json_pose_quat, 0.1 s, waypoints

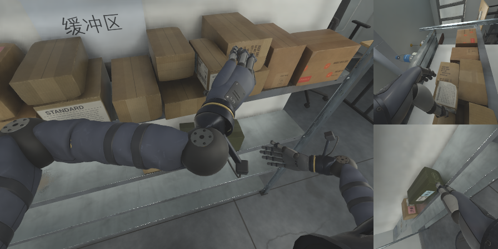R 404 -420 942, 22 97 -9, 74 -22 -64, 29, tips 56 104 74, 27 144 97, 5 153 102, -17 145 97, -40 123 85. L 455 -208 1301, 93 -13 -34, -10 81 -57, 91, tips 15 6 124, 21 -100 125, 4 -99 125, -13 -100 122, -27 -98 106. Head -16 48. Camera 126 -22 1550, 64 -18 -74, -28 -96 0
{"right": {"position": [0.404, -0.420, 0.942], "rotation": [0.577, -0.698, -0.237, -0.352], "gripper": 0.029, "thumb": [0.056, 0.104, 0.074], "index": [0.027, 0.144, 0.097], "middle": [0.005, 0.153, 0.102], "ring": [-0.017, 0.145, 0.097], "little": [-0.040, 0.123, 0.085]}, "left": {"position": [0.455, -0.208, 1.301], "rotation": [0.529, -0.210, 0.791, -0.223], "gripper": 0.091, "thumb": [0.015, 0.006, 0.124], "index": [0.021, -0.100, 0.125], "middle": [0.004, -0.099, 0.125], "ring": [-0.013, -0.100, 0.122], "little": [-0.027, -0.098, 0.106]}, "head": [-0.279, 0.838]}

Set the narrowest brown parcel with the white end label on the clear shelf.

{"right": {"position": [0.405, -0.420, 0.942], "rotation": [0.572, -0.700, -0.240, -0.354], "gripper": 0.028}, "left": {"position": [0.460, -0.211, 1.307], "rotation": [0.514, -0.112, 0.842, -0.117], "middle": [0.004, -0.100, 0.125], "little": [-0.027, -0.098, 0.105]}, "head": [-0.286, 0.849]}
